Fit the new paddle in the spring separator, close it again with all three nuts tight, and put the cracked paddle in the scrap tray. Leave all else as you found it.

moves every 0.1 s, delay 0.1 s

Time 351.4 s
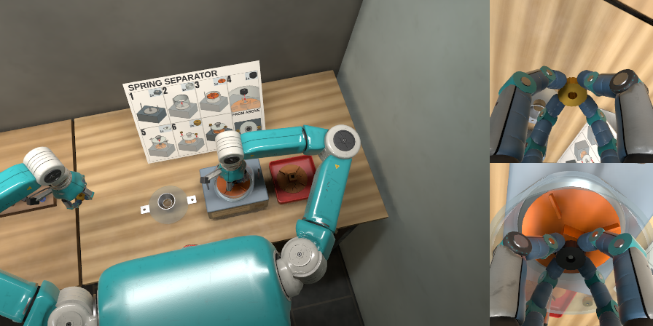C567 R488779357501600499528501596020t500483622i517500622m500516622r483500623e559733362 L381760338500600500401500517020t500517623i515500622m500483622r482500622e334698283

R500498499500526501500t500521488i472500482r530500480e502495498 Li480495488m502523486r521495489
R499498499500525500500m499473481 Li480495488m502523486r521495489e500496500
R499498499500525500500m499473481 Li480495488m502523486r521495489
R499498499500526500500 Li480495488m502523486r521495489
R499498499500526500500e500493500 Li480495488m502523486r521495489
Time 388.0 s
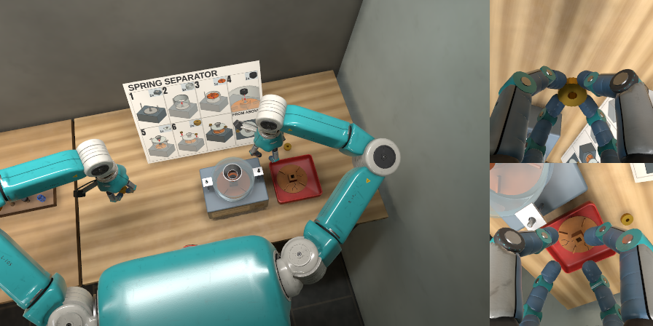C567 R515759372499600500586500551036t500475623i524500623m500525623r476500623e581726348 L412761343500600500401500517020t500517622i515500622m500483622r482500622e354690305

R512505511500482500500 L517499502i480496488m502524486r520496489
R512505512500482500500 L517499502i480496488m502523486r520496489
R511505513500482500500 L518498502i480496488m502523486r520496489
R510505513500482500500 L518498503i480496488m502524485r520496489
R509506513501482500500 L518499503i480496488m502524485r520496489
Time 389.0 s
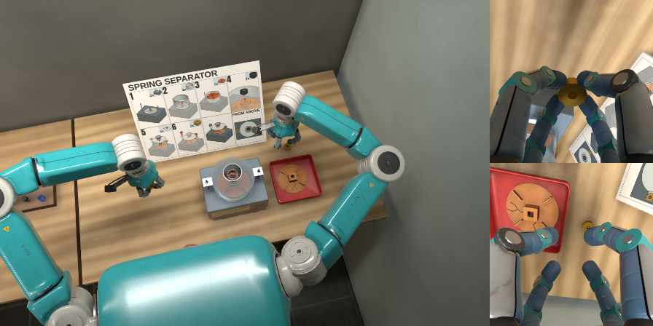C567 R526767387499600499534501594036t500475623i524500623m500525623r476500623e584731346 L431761347500600500401500517020t500517622i515500622m500483622r482500622e369688315

R509506511501482500500 L517499503i480496488m502524486r520496489
R509508511500482500500 L517499502i480496488m502523486r520496489
R508509512500482500500 L517499502i480496488m502523486r520496489
R507510511500482500500 L517498503i480496488m502524486r520496489
R507511509500482500500 L517498502i480496488m502524485r520496489
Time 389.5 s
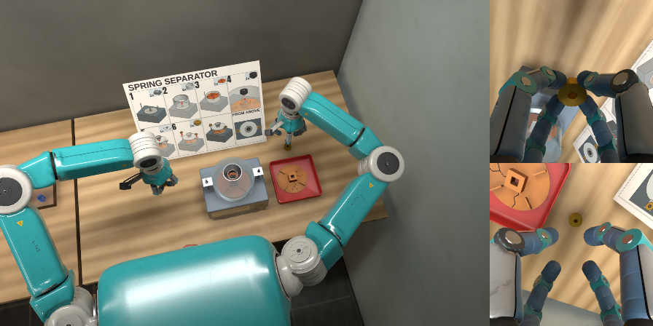C567 R531772393499600499501501600036t500475623i524500623m500525623r476500623e584733346 L440761348500600500401500517020t500517622i515500622m500483622r482500622e377689318

R506512507501483500500 L516499502i480496488m502524486r520496489
R505512506501484500500 L516499501i480496488m502523486r520496489
R504513505500484500500 L516499501i480496488m502523486r520496489
R503514503500484500500 L516499501i480496488m502524485r520496489
R502514501500484500500 L515498502i480496488m502524485r520496489
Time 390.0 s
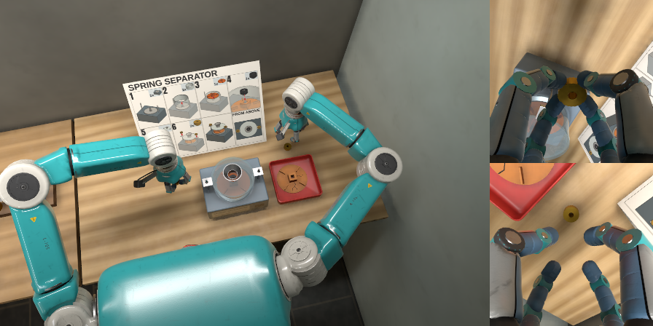C567 R534779397499600499473500596036t500475623i524500623m500525623r476500623e585736347 L448761349500600500401500517020t500517622i515500622m500483622r482500622e384689320

R502513501501485500500 L515497502i480496488m502524486r520496489
R502513500500487499500 L515498501i480496488m502523486r520496489
R501512499500490500500 L514499501i480496488m502523486r520496489
R500512499 L513499501i480496488m502524486r520496489
R500512498 L513498501i480496488m502524485r520496489
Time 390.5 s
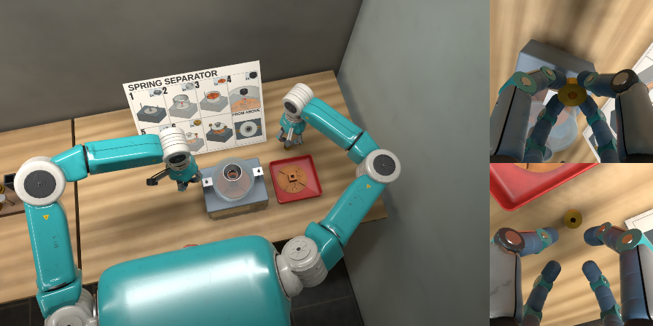C567 R535787398500600499449500586036t500475623i524500623m500525623r476500623e585739346 L456761351500600500401500517020t500517622i515500622m500483622r482500622e391690322

R500511498 L512498501i480496488m502524485r520496489
R500510499500500500500 L511499501i480496488m502523486r520496489
R500510500 L510499501i480496488m502523486r520496489
R499509500 L510498501i480496488m502524486r520496489
R499508499 L509498501i480496488m502524485r520496489
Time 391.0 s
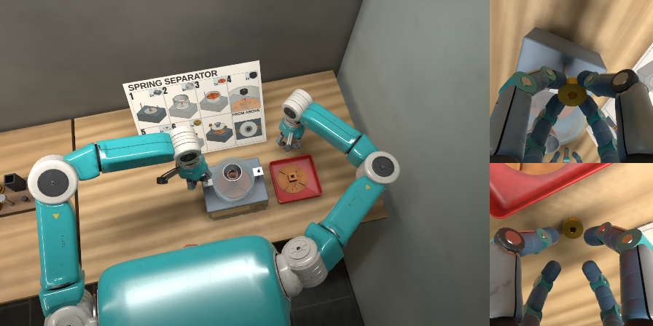C567 R535794398500600499449500586036t500475623i524500623m500525623r476500623e585743346 L463761352500600500401500517020t500517622i515500622m500483622r482500622e398691324

R500507499 L509499501i480496488m502524485r520496489
R500507499 L508500501i480496488m502523486r520496489
R500506500 L508499501i480496488m502523486r520496489
R500505499 L507499500i480496488m502524486r520496489
R500504499 L506498500i480496488m502524485r520496489
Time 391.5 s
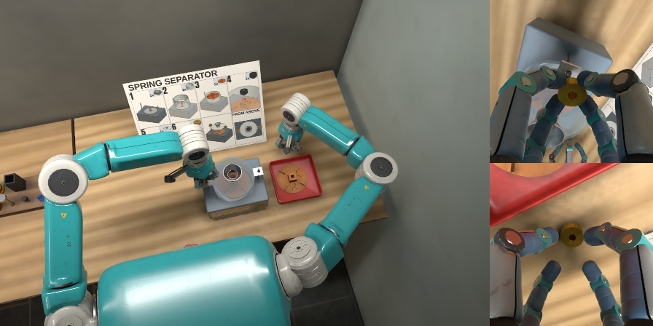C567 R534799398500600499449500586036t500475623i524500623m500525623r476500623e585745346 L467761353500600500401500517020t500517622i515500622m500483622r482500622e402692324

R500502499 Li480496488m502524485r520496489
Li480496488m502523486r520496489
L500499499i480496488m502523486r520496489
Li480496488m502524486r520496489
Li480496488m502524485r520496489
L500501499i480496488m502524485r520496489
L500503499i480496488m502523486r520496489
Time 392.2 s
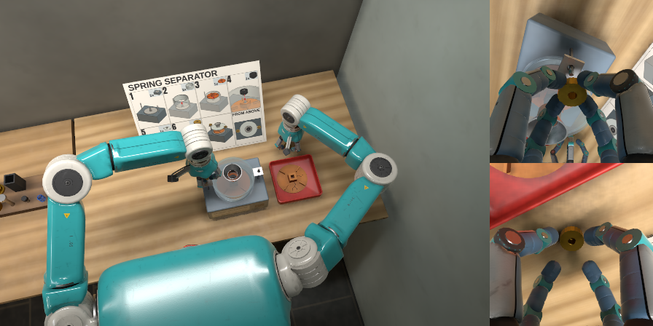C567 R534800398500600499449500586036t500475623i524500623m500525623r476500623e585745346 L468761353500600500401500517020t500517622i515500622m500483622r482500622e403692324

L500504499i480496488m502523486r520496489
L500503499i480496488m502524486r520496489
L500503499i480496488m502524485r520496489
L500503499i480496488m502524485r520496489
L500504500i480496488m502523486r520496489
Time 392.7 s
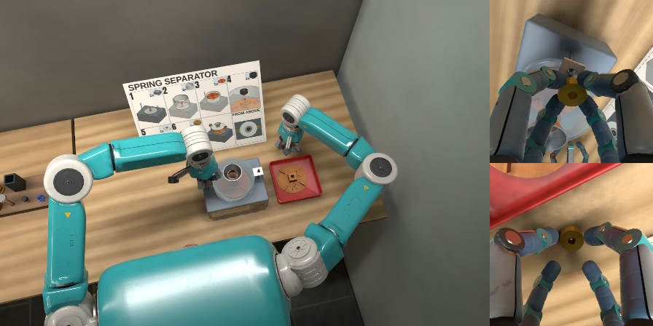C567 R534800398500600499449500586036t500475623i524500623m500525623r476500623e585745346 L468764353500600500401500517020t500517622i515500622m500483622r482500622e403694325

L500504500i480496488m502523486r520496489
L500502499i480496488m502524486r520496489
L500501498i480496488m502524485r520496489
L500501499i480496488m502524485r520496489
L500501499i480496488m502523486r520496489
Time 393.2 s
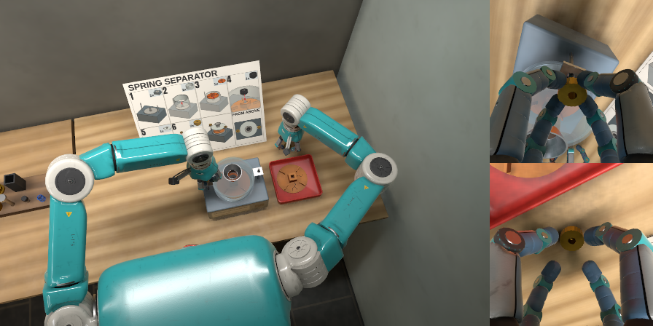C567 R534800398500600499449500586036t500475623i524500623m500525623r476500623e585745346 L468766353500600500401500517020t500517622i515500622m500483622r482500622e403694325

L501501499i480496488m502523486r520496489
L501501499i480496488m502523486r520496489
L500501499i480496488m502524485r520496489
L500501500i480496488m502524485r520496489
L500501500i480496488m502524486r520496489
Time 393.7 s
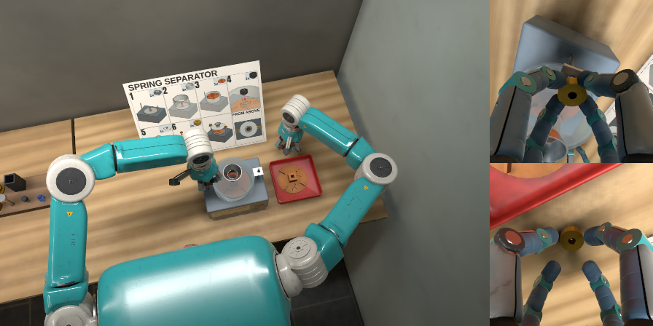C567 R534800398500600499449500586036t500475623i524500623m500525623r476500623e585745346 L468767353500600500401500517020t500517622i515500622m500483622r482500622e403695326

Li480496488m502523486r520496489
L500501499i480496488m502523486r520496489
L500501499i480496488m502523486r520496489
L500501499i480496488m502523486r520496489
L501501500i480496488m502523486r520496489
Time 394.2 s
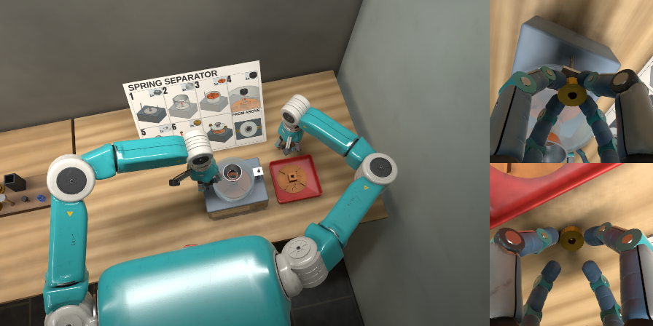C567 R534800398500600499449500586036t500475623i524500623m500525623r476500623e585745346 L468768353500600500401500517020t500517622i515500622m500483622r482500622e403695326

L501502500i480496488m502524486r520496489
L500502500i479496488m502524485r520496489
L500498500i479496488m502524486r520496490
Li479496488m502523486r520496490
Li480496488m502523486r520496490
Li479496488m502523486r520496490
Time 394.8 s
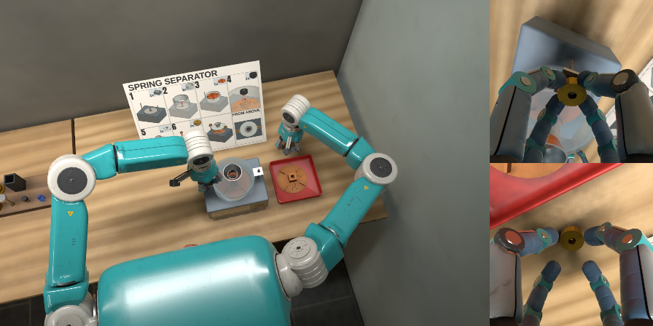C567 R534800398500600499449500586036t500475623i524500623m500525623r476500623e585745346 L468769353500600500401500517020t500517622i516500622m500483622r482500622e404695326

Li479496488m502523486r520496489
Li479496488m502524486r520496489
L501499500500504500500i479496488m502524486r520496489
L501499500500512500500i479496488m502523486r520496489
L501499500500521500500i479496488m502524485r520496489
L500499500500530500500i479496488m502524485r520496489
L500499499500539500500i479496488m502524485r520496490
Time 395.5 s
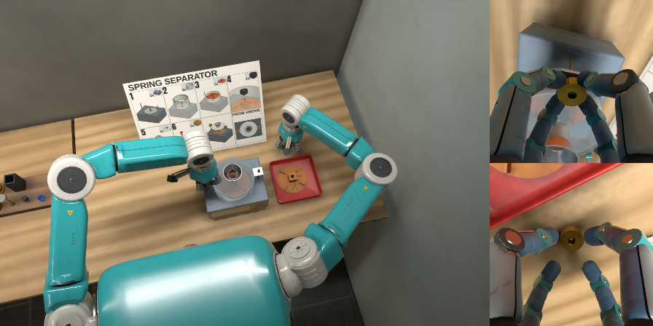C567 R534800398500600500449500586036t500475623i524500623m500525623r476500623e585745346 L468769353500600500410500544020t500517622i516500622m500483622r482500622e403698327

L501499499500547499500i479496488m502523486r520496490
L501499499500551499500i479496488m502524486r520496490
L501499499500552500500i479496488m502524485r520496489
L501499499500552500500i479496488m502524485r520496489
L501499498500553500500i479496488m502524485r520496489
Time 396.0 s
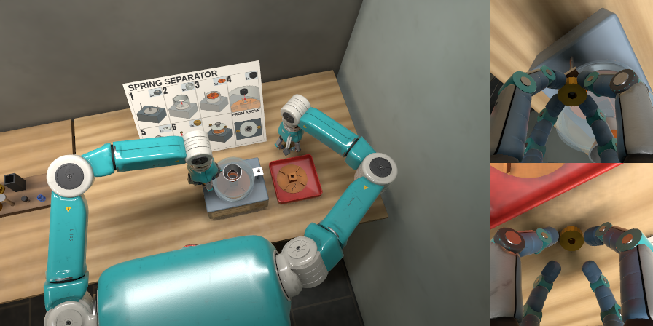C567 R534800398500600499449500586036t500475623i524500623m500525623r476500623e585745346 L468769353500600500481500598020t500517622i516500622m500483622r482500622e400704331

L501499498500552500500i479496488m502524485r520496489
L501499498500553500500i480496488m502524485r520496489
L501499498500553500500i479496488m502524485r520496489
L501499498500553500500i479496488m502524485r520496489
L501499498500552500500i479496488m502524485r520496489
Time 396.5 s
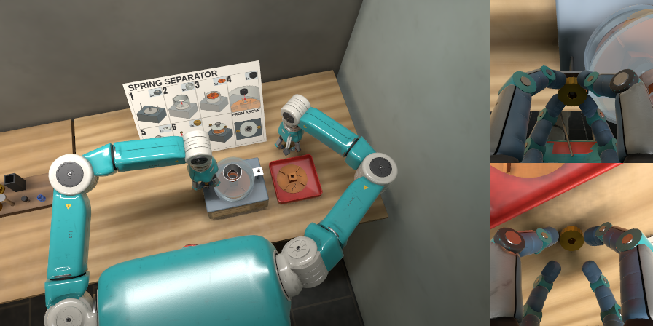C567 R534800398500600499449500586036t500475623i524500623m500525623r476500623e585745346 L468769353500600500571500571020t500517622i516500622m500483622r482500622e399711333

L501499497500552500500i479496488m502523486r520496490
L501499497500552500500i479496488m502524486r520496490
L500499497499553500500i479496488m502524486r520496490
L500499497499553500500i479496488m502524486r520496490
L500499497500553500500i479496488m502524486r520496490
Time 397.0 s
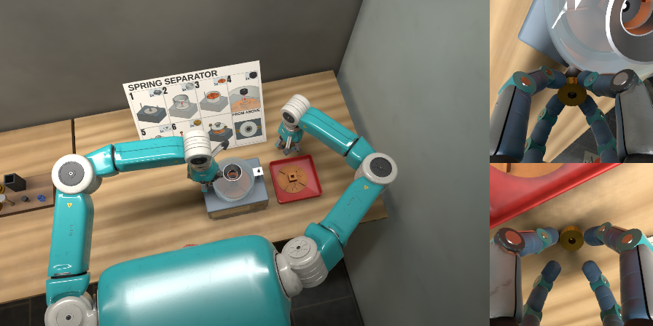C567 R534800398500600499449500586036t500475623i524500623m500525623r476500623e585745346 L468769353500600500598500483020t500517622i516500622m500483622r482500623e398716335

L500499498500553500500i479496487m502524485r520496489
L500499498500552501500i479496488m502524486r520496489
L499499498500553501500i479496488m502524486r520496489
L499499498500552500500i479496488m502523486r520496489
L499499498500552500500i479496487m502524485r520496489
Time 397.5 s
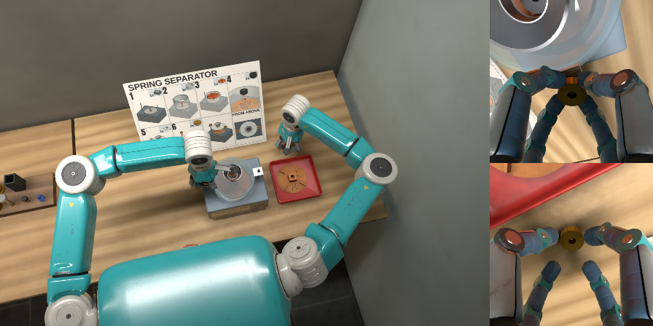C567 R534800398500600499449500586036t500475623i524500623m500525623r476500623e585745346 L468769353500600500541500409020t500517622i516500622m500483622r482500622e398720336

L499499498500553500500i479496487m502524485r520496489
L499499498500553501500i479496488m502524486r520496489
L499499498500552501500i479496488m502523486r520496489
L500499499500552500500i479496487m502523486r520496489
L500499499500552500500i479496488m502523486r520496489
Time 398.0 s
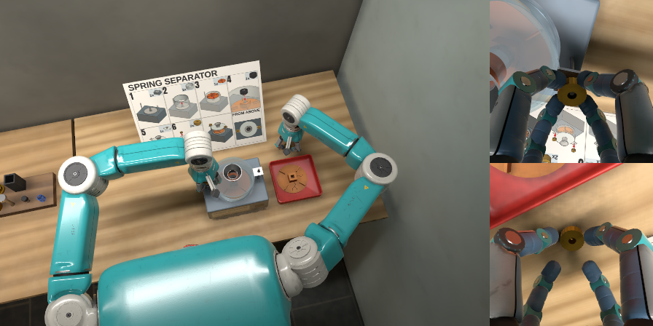C567 R534800398500600499449500586036t500475623i524500623m500525623r476500623e585745346 L468769353500600500456500410020t500517622i516500622m500483622r482500622e398723336

L500499499500547500500i479496488m502524485r520496489
L500499499500538500500i479496488m502524485r520496489
L500499500500525500500i479496488m502524485r520496489
Li479496488m502524486r520496489
L500499500501502500500i479496488m502524485r520496489
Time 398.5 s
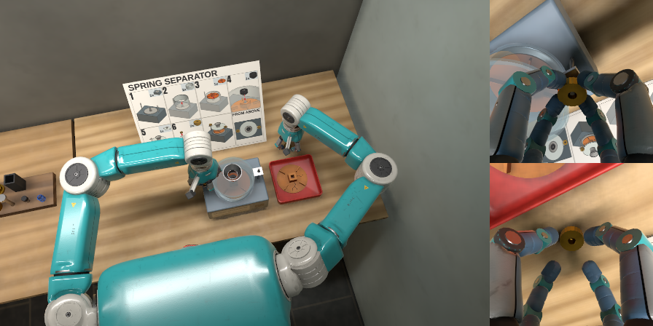C567 R534800398500600499449500586036t500475623i524500623m500525623r476500623e585745346 L468769353500600500410500457020t500517622i516500622m500483622r482500622e399725337

Li479496488m502524485r520496489
Li479496488m502524485r520496489
L500499500500500500500i479496488m503524486r520496489
Li479496488m503524486r520496489
Li479496488m503524486r520496489
Li479496488m503524486r520496489
Lt500492496i489498495m501513494r511498495
Lt500501500i499500500m500501500r501500500
Lt500501500i501500500m500499500r499500500
Lt500502500i502500500m500497500r497500500
Lt500503500i503500500m500497500r496500500
Lt500503500i503500500m500497500
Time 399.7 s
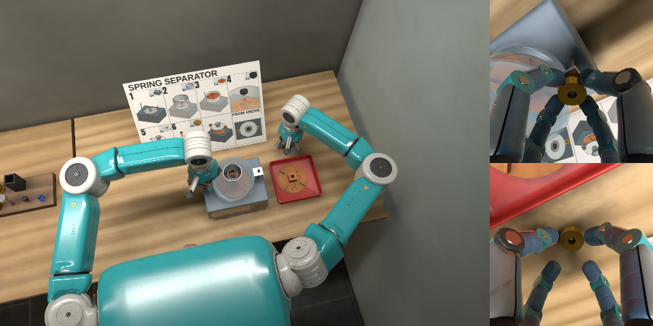C567 R534800398500600499449500586036t500475623i524500623m500525623r476500623e585745346 L468769353500600500410500457026t500519623i518500623m500481623r480500623e398725337

Lr498500500
Li503500500m500498500
Lt500502500i503500500m500498500r499500500
Li503500500
Lm500498500
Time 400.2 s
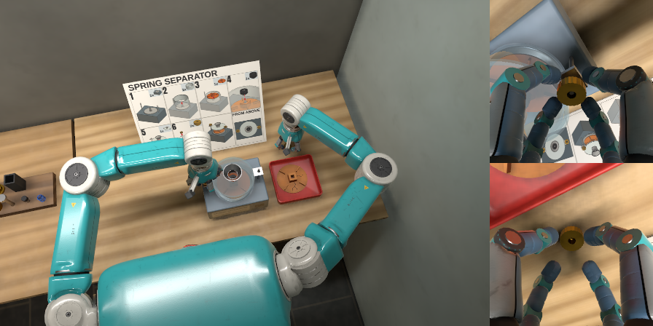C567 R534800398500600499449500586036t500475623i524500623m500525623r476500623e585745346 L468769353500600500410500457033t500523623i523500623m500477623r477500623e398725337

hold
L500499499500494500500
L501499499500483500500
L501498499500470500500
L500498498500458500500
L499499499500451500500
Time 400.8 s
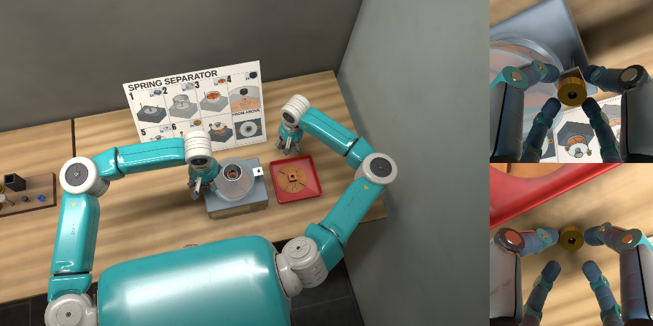C567 R534800398500600499449500586036t500475623i524500623m500525623r476500623e585745346 L468769353500600500422500437034t500524623i524500623m500476623r476500623e399724337

L500499499500450500500
L500498499500450500500
L500498499500450500500e499490498
L500499499500450500500
L500499499500449500500
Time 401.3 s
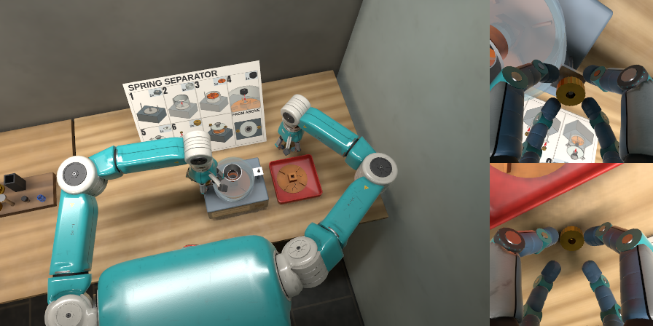C567 R534800398500600499449500586036t500475623i524500623m500525623r476500623e585745346 L468769353500600500503500400035t500524623i524500623m500476623r476500623e398721336

L500499499500449500500
L500499498500450500500
L500499498501450500500
L500499499500450500500
L500498499500450500500
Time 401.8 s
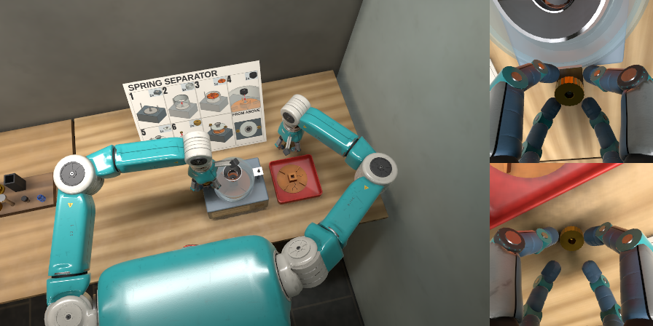C567 R534800398500600499449500586036t500475623i524500623m500525623r476500623e585745346 L468769352500600500588500452035t500524623i524500623m500476623r476500623e398717335

L500498499500450500500
L500499499500450500500
L500499499500450500500
L501498500500449500500
L501498499500449500500
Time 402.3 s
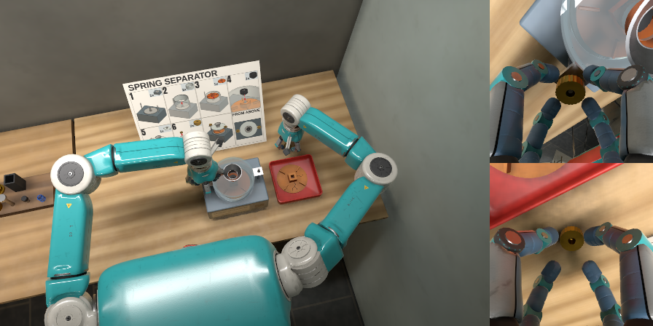C567 R534800398500600499449500586036t500475623i524500623m500525623r476500623e585745346 L468769352500600500591500542035t500524623i524500623m500476623r476500623e398712334

L500498499500449500500
L500499499500449500500
L500499500500450500500
L500499499500450501500
L500498499500450501500
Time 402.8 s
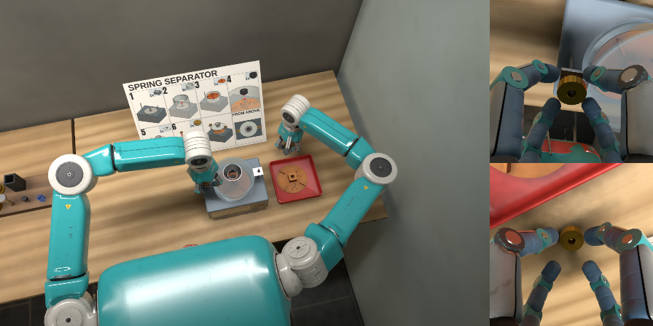C567 R534800398500600499449500586036t500475623i524500623m500525623r476500623e585745346 L468769352500600500520500598035t500524623i524500623m500476623r476500623e399707332

L501498499500449500500
L501499499500449500500e504487494
L500499499500450500500
L500498499500449500500
L500498499500450500500
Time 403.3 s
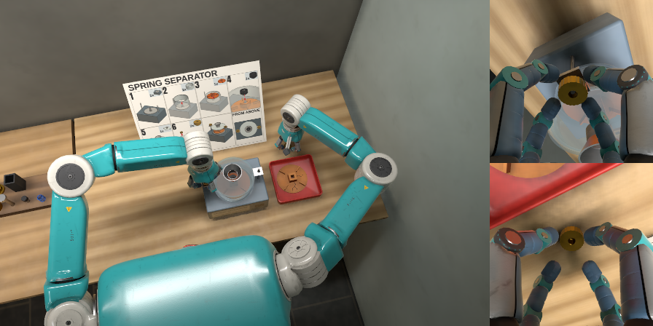C567 R534800398500600499449500586036t500475623i524500623m500525623r476500623e585745346 L469769352500600500440500580035t500524623i524500623m500476623r476500623e401702330

L500498499500454500500
L500499499500463500500
L500499499500476500500
L500498499500489500500
hold
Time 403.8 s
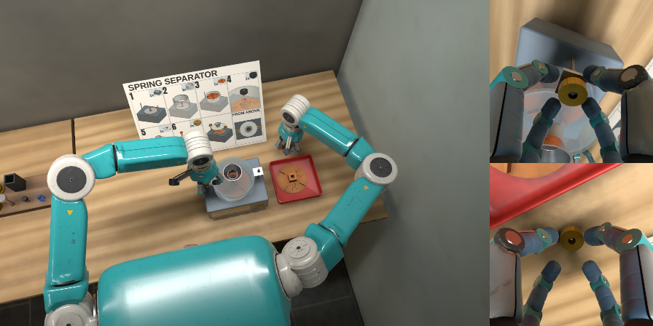C567 R534800398500600499449500586036t500475623i524500623m500525623r476500623e585745346 L468769353500600500402500519035t500524623i524500623m500476623r476500623e403697327

hold
Lt500497500i496500500m500503500r504500500
Lt500496500i495500500m500509500r505500500
Lt500496500
Lt500496500i495500500m500504500r505500500
Lt500496500i495500500m500499500r501500500
